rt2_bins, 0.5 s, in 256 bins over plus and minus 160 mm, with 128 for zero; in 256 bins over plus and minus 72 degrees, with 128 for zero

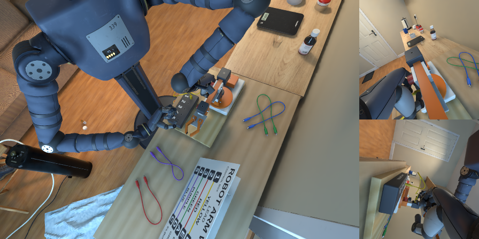R 342 34 117, 59 76 -29, -72 65 23, 11, tips 17 28 106, 18 65 107, 6 43 74, -10 40 66, -22 39 59. L 351 217 128, 23 9 -97, 37 -93 0, 0, tips 16 -36 106, 19 -55 109, 6 -45 63, -10 -44 55, -22 -42 51. Base. Camera 671 -64 869, -39 12 -91, 61 78 -16

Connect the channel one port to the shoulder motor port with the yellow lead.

0 128 128 128 128 128 128 224 128 128 128 128 128 128 128 128 128 128 128 128 128 128 128 132 129 127 128 128 128 255 128 128 128 128 128 128 128 128 128 128 128 128 128 128 128 128 128 128
